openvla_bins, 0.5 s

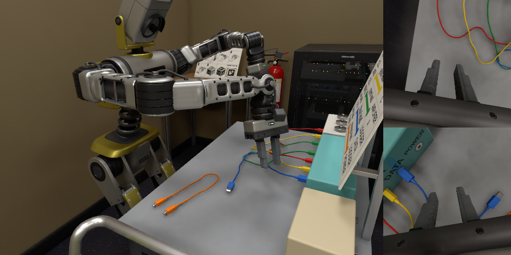R 215 94 718, 15 98 10, -91 18 -37, 32. L 288 -136 1046, 28 94 22, -51 33 -80, 25. Base. Camera 1292, -3 -93 -37

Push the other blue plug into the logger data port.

98 130 133 131 189 152 74 128 128 128 128 128 128 58 128 128 128
